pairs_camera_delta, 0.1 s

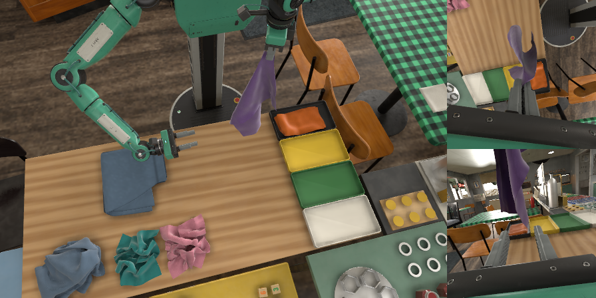R -121 -43 1211, 97 -25 5, 24 89 -39, 40. L 133 -268 862, -4 41 91, 16 -90 41, 2. Base. Camera 1293, 3 -41 -91

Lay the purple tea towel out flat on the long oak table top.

R: position x=+0 y=+0 z=+0 rotation rx=-0.1 ry=+0.0 rz=-0.1 | L: position x=+1 y=+0 z=+0 rotation rx=+0.0 ry=+1.5 rz=+3.1 grip=+1 | base forward=+0 left=+0 turn_left=+0.0
